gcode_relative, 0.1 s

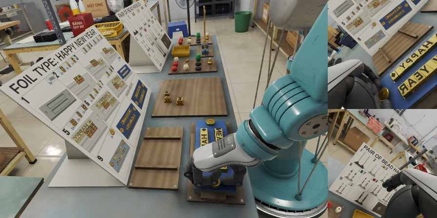R 464 -89 320, 0 0 -100, 100 0 0, 96, tips 15 -12 123, 21 106 124, 4 106 125. L 215 572 15, 0 0 -100, -96 -27 0, 16, tips 18 -25 107, 17 -69 108, 7 -44 72. Base. Camera 170 822 379, 38 -73 -56, -92 -38 -13

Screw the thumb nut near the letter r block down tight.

T2 G91 G1 X0.7 Y0.8 Z2.6 A0.0 B0.0 C0.0 S17.2
T2 M100 (index) 0.3 -1.0 0.1
